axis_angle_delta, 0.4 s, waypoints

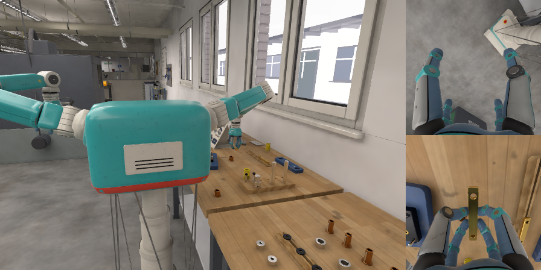R 414 -533 77, 0 0 -100, -78 -62 1, 19, tips 0 -17 123, 16 0 123, 0 16 123, -17 0 122. L 290 401 278, 0 0 -100, 0 -100 0, 126, tips 0 73 123, 73 0 123, 0 -73 123, -73 0 123. Base. Camera -878 50 529, 93 -27 -26, -28 -96 1

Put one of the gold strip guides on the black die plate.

right position: -2.1 14.7 2.6; rotation: 0.05 -0.01 -1.00 6.2; gripper: 0.5; thumb: 0.0 1.6 -0.9; index: -2.3 0.0 -1.4; middle: 0.0 -2.4 -1.4; ring: 2.2 0.0 -1.2
left position: 0.0 0.0 0.0
base: 0.0 0.0 0.0
